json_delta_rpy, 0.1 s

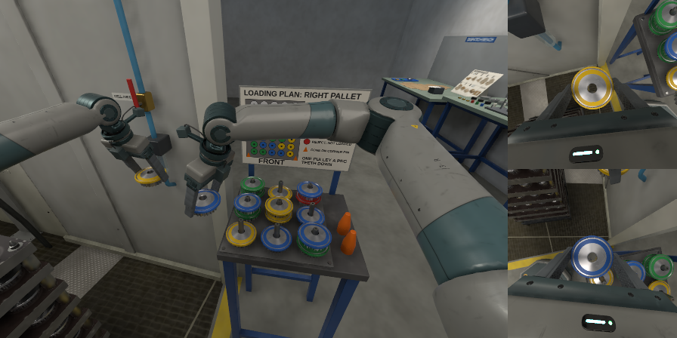R 622 -11 170, 24 25 -94, 71 -70 0, 97. L 804 147 171, 28 -19 -94, -57 -82 0, 97. Base. Camera 145 -27 561, 82 -23 -53, -27 -96 0

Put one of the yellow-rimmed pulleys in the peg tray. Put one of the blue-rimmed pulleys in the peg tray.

{"right": {"position": {"x": 0.1, "y": 0.4, "z": -0.1}, "grip": 0.67}, "left": {"position": {"x": 0.1, "y": 0.4, "z": -0.1}, "grip": 0.68}, "base": {"forward": 10.8, "left": 24.0, "turn_left": 3.1}}
